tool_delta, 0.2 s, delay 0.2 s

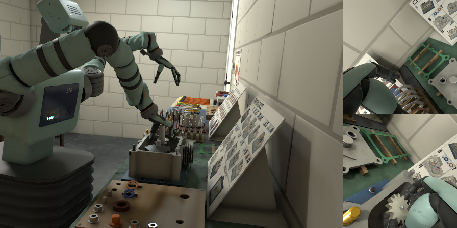R -12 304 1063, 1 100 2, 99 -1 11, 24, tips 13 14 90, 13 64 91, 5 38 56. L -16 110 1353, 0 100 0, -99 0 12, 81, tips 13 10 103, 18 -89 104, 3 -90 105. Camera 1241, 1 18 98, 100 -6 0

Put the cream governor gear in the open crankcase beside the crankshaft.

R500500501500500500504t499497500i500504501m500500500 L500500500
